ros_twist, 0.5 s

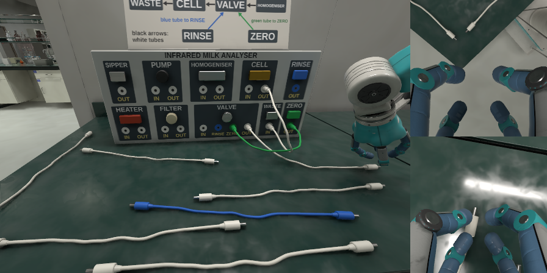R 485 -458 53, 9 -59 -80, -81 43 -40, 22, tips 0 -18 123, 18 0 123, 0 18 123, -18 0 123. L 330 299 337, 0 0 -100, 0 -100 0, 40, tips 0 27 123, 27 0 123, 0 -27 123, -27 0 123. Base. Head -5 26. Camera 169 -7 271, 90 -7 -44, -8 -100 0

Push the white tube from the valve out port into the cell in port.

right_twist: {linear: {x: 0.025, y: 0.022, z: 0.002}, angular: {x: -0.26, y: -0.08, z: -0.22}}
right_gripper: {position: 0.022}
right_thumb: {thumb_x: 0.000, thumb_y: 0.000, thumb_z: 0.000}
right_index: {index_x: 0.000, index_y: 0.000, index_z: 0.000}
right_middle: {middle_x: 0.000, middle_y: 0.000, middle_z: 0.000}
right_ring: {ring_x: 0.000, ring_y: 0.000, ring_z: 0.000}
left_twist: {linear: {x: 0.000, y: 0.000, z: 0.000}, angular: {x: 0.00, y: 0.00, z: 0.00}}
left_gripper: {position: 0.041}
left_thumb: {thumb_x: 0.000, thumb_y: 0.000, thumb_z: 0.000}
left_index: {index_x: 0.000, index_y: 0.000, index_z: 0.000}
left_middle: {middle_x: 0.000, middle_y: 0.000, middle_z: 0.000}
left_ring: {ring_x: 0.000, ring_y: 0.000, ring_z: 0.000}
cmd_vel: {linear: {x: 0.000, y: 0.000}, angular: {z: 0.000}}
head: {pan: 0.00, tilt: 0.00}
